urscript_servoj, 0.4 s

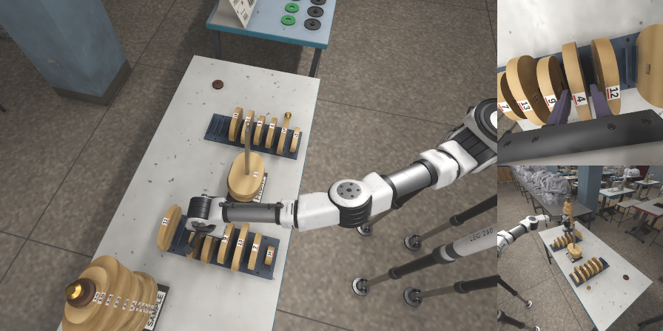R joints -43 89 113 37 -108 -75 97, 869 299 109, 0 0 -100, 100 0 0, 36. Torso joints 674. Base. Camera 690 527 1057, 11 -47 -88, -97 -25 1
servoj([-0.7487, 1.5494, 1.9700, 0.6535, -1.8848, -1.3145, 1.7013])
rq_move(172)
set_torso([0.674])
set_base([0.000, 0.000, 0.0000])

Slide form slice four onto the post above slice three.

servoj([-0.7498, 1.5501, 1.9695, 0.6564, -1.8843, -1.3145, 1.6995])
rq_move(255)
